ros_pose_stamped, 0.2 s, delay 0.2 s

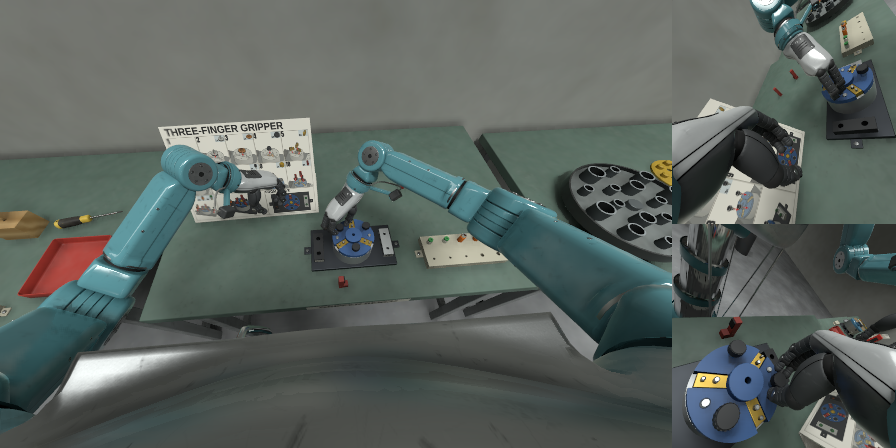R 428 -44 102, 1 0 -100, -46 89 -1, 25, tips 15 27 125, 24 67 125, 7 67 125. L 466 139 171, 0 0 -100, -65 76 0, 30, tips 15 -24 124, 24 -70 125, 6 -69 125. Base. Camera 96 -6 650, 53 -4 -85, -8 -100 0
right_pose: {position: {x: 0.4278, y: -0.0440, z: 0.1019}, orientation: {x: -0.239, y: 0.971, z: -0.003, w: 0.006}}
right_gripper: {position: 0.0246}
right_thumb: {thumb_x: 0.0151, thumb_y: 0.0272, thumb_z: 0.1246}
right_index: {index_x: 0.0239, index_y: 0.0668, index_z: 0.1254}
right_middle: {middle_x: 0.0066, middle_y: 0.0666, middle_z: 0.1251}
left_pose: {position: {x: 0.4659, y: 0.1387, z: 0.1714}, orientation: {x: -0.343, y: 0.939, z: -0.001, w: 0.001}}
left_gripper: {position: 0.0303}
left_thumb: {thumb_x: 0.0153, thumb_y: -0.0241, thumb_z: 0.1244}
left_index: {index_x: 0.0239, index_y: -0.0695, index_z: 0.1253}
left_middle: {middle_x: 0.0064, middle_y: -0.0692, middle_z: 0.1250}
base: {forward: 0.0000, left: 0.0000, turn_left: 0.000}

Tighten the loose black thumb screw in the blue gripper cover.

right_pose: {position: {x: 0.4271, y: -0.0426, z: 0.1029}, orientation: {x: -0.613, y: 0.790, z: -0.002, w: 0.002}}
right_gripper: {position: 0.0027}
right_thumb: {thumb_x: 0.0154, thumb_y: 0.0385, thumb_z: 0.1228}
right_index: {index_x: 0.0230, index_y: 0.0602, index_z: 0.1244}
right_middle: {middle_x: 0.0066, middle_y: 0.0612, middle_z: 0.1242}
left_pose: {position: {x: 0.4659, y: 0.1389, z: 0.1714}, orientation: {x: -0.343, y: 0.939, z: -0.002, w: 0.001}}
left_thumb: {thumb_x: 0.0153, thumb_y: -0.0238, thumb_z: 0.1244}
left_index: {index_x: 0.0239, index_y: -0.0698, index_z: 0.1253}
left_middle: {middle_x: 0.0064, middle_y: -0.0697, middle_z: 0.1252}
